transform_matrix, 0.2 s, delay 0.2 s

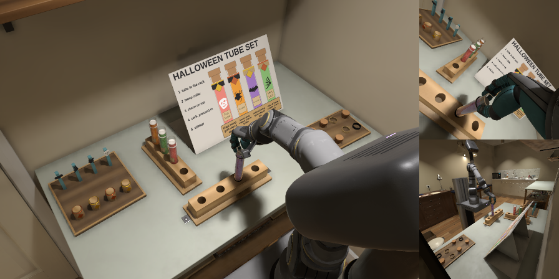R 415 -84 189, 0 0 -100, 100 -5 0, 18, tips 13 22 104, 21 51 105, 5 53 105. Base. Camera -75 363 960, 55 -38 -74, -57 -82 0
matrix: 0.046 0.999 -0.003 0.415 0.999 -0.046 0.004 -0.084 0.004 -0.003 -1.000 0.189; gripper: 0.018; thumb: 0.013 0.022 0.104; index: 0.021 0.051 0.105; middle: 0.005 0.053 0.105
base: 0.000 0.000 0.000

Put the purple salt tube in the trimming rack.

matrix: 0.046 0.999 -0.004 0.414 0.999 -0.046 0.004 -0.085 0.004 -0.004 -1.000 0.156; gripper: 0.003; thumb: 0.014 0.033 0.101; index: 0.019 0.045 0.103; middle: 0.005 0.048 0.103
